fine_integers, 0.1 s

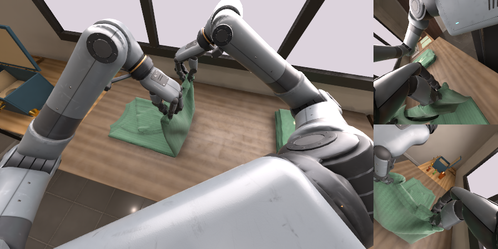R 508 -184 272, 0 0 -100, 60 80 0, 2, tips 17 36 124, 24 54 125, 6 55 125, -13 49 122. L 375 -72 271, 0 0 -100, 60 80 0, 2, tips 16 -35 124, 24 -53 126, 6 -53 125, -13 -49 122. Base. Head -22 58. Camera 113 -27 614, 49 -20 -85, -38 -93 0
50791,-18360,27172,-9943,-29800,-30,167,1651,3628,12428,2411,5424,12517,560,5466,12522,-1271,4890,12193,37496,-7229,27125,9995,29746,35,183,1605,-3461,12435,2397,-5292,12567,560,-5295,12537,-1269,-4855,12156,0,0,0,-3852,10108

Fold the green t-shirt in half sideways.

52085,-17247,27864,-9944,-29802,-17,0,1975,6546,11153,2321,3838,11858,560,4462,12025,-1270,4813,12123,38385,-5872,27645,10013,29752,22,0,2019,-6452,11223,2200,-3418,11774,560,-4308,12103,-1313,-4832,12118,-1,0,0,-3847,10108
